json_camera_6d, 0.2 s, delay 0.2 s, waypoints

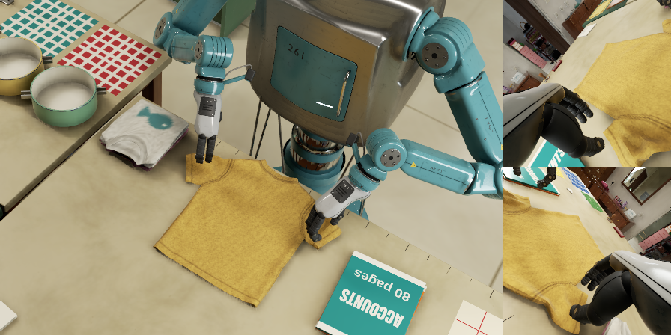R -98 -42 1733, -9 63 77, -13 76 -64, 38, tips 15 20 124, 21 73 125, 4 74 125. L 154 123 1626, -9 63 77, 79 -42 44, 38, tips 15 -20 124, 21 -73 125, 4 -73 126. Base. Camera 2166, 9 -63 -77
{"right": {"position": [-0.098, -0.042, 1.733], "rotation": [0.987, 0.159, -0.010, -0.130, 0.760, -0.637], "gripper": 0.038, "thumb": [0.015, 0.020, 0.124], "index": [0.021, 0.073, 0.125], "middle": [0.004, 0.074, 0.125]}, "left": {"position": [0.154, 0.123, 1.626], "rotation": [-0.607, -0.646, 0.463, 0.790, -0.425, 0.443], "gripper": 0.038, "thumb": [0.015, -0.020, 0.124], "index": [0.021, -0.073, 0.125], "middle": [0.004, -0.073, 0.126]}, "base": [0.000, 0.000, 0.000]}

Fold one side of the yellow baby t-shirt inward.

{"right": {"position": [-0.056, -0.037, 1.707], "rotation": [0.995, 0.044, 0.086, 0.020, 0.774, -0.633], "gripper": 0.029, "thumb": [0.015, 0.023, 0.124], "index": [0.021, 0.071, 0.125], "middle": [0.004, 0.073, 0.125]}, "left": {"position": [0.135, 0.139, 1.598], "rotation": [-0.448, -0.719, 0.531, 0.887, -0.287, 0.361], "gripper": 0.028, "thumb": [0.015, -0.024, 0.124], "index": [0.021, -0.071, 0.125], "middle": [0.004, -0.071, 0.126]}, "base": [0.000, -0.001, 0.000]}
